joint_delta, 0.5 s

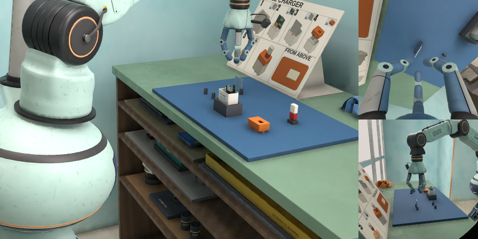R joints -33 55 48 -5 70 -150, 555 362 125, 0 0 -100, -100 -8 0, 26, tips 0 -21 147, 18 10 147, -18 11 147. Torso joints 268. Base. Camera -215 -1085 545, 35 86 -36, 93 -37 2

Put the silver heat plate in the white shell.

R503511497500492498499i499500500m500500500 B500500500
